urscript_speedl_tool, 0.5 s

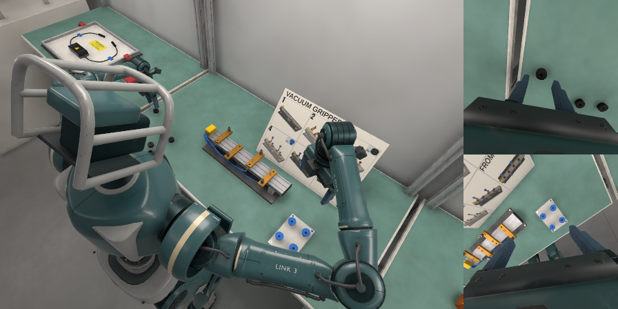R 240 647 387, 0 100 0, 33 0 -94, 110. L -380 863 967, 2 100 0, 72 -1 -69, 46. Base. Camera 923, 0 80 60, 100 0 0

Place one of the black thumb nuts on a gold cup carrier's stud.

speedl(in_tool([0.000, 0.000, 0.000, 0.00, 0.00, 0.00]), a=5) # right
rq_move(0) # right
speedl(in_tool([-0.001, 0.001, 0.088, 0.01, -0.01, 0.00]), a=5) # left
rq_move(148) # left
set_base([0.000, 0.000, 0.000])
